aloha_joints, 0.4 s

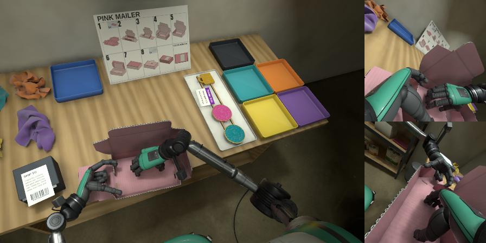R joints 39 20 -45 91 61 -72 -40, 458 19 817, 1 1 -100, 14 99 1, 73, tips 15 2 124, 21 88 125, 4 91 125, -12 91 122, -28 93 108. L joints -1 18 3 97 95 -53 10, 472 136 873, 2 -99 -13, -99 -3 11, 92, tips 9 27 116, 23 -80 125, 7 -80 126, -10 -40 65, -22 -39 59. Torso joints 272. Base. Camera 182 103 1654, 45 -29 -84, -35 -93 13
[-0.017, 0.316, 0.055, 1.695, 1.663, -0.930, 0.170, 0.96, 0.009, 0.027, 0.116, 0.023, -0.080, 0.125, 0.007, -0.080, 0.126, -0.010, -0.040, 0.065, -0.022, -0.039, 0.059, 0.678, 0.345, -0.793, 1.585, 1.057, -1.252, -0.703, 0.76, 0.015, 0.002, 0.124, 0.021, 0.088, 0.125, 0.004, 0.091, 0.125, -0.012, 0.091, 0.122, -0.028, 0.093, 0.108, 0.272, 0.000, 0.000, 0.000]

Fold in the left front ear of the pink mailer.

[-0.010, 0.261, 0.081, 1.636, 1.732, -0.953, -0.009, 0.97, 0.009, 0.028, 0.115, 0.023, -0.081, 0.125, 0.005, -0.081, 0.126, -0.010, -0.040, 0.065, -0.022, -0.039, 0.059, 0.669, 0.344, -0.794, 1.568, 1.061, -1.240, -0.719, 0.74, 0.015, 0.004, 0.124, 0.021, 0.090, 0.125, 0.004, 0.090, 0.125, -0.013, 0.091, 0.122, -0.028, 0.093, 0.108, 0.272, 0.000, 0.000, 0.000]
